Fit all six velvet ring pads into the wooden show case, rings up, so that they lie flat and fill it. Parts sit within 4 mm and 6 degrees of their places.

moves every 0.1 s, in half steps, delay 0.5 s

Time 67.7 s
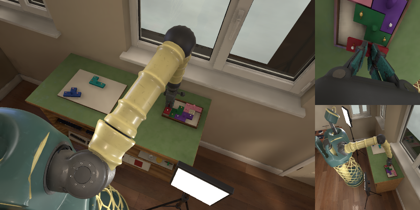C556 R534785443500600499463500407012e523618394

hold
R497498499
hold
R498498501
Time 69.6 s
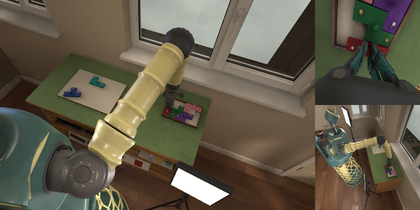C556 R533789444500600500463500407012e522621395

hold
R498500501
hold
hold
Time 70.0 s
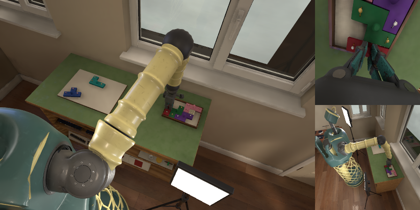C556 R533791443500600500463500407012e522623396

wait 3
R498500501500500500518
hold
R498498501
hold
R499496498
R499486498
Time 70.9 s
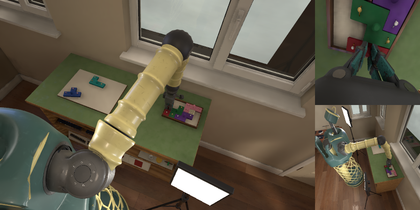C556 R533792443500600500463500407012e522624396

R498472501
R492452501500498500500
R481436501
R454438508500496500500
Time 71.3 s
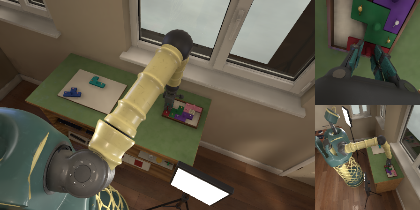C556 R533792443500600500463500407030e522624396

R423452511500494500500
R403474515500492500500e439470520
R395490516498492501500
R394498514498492501500
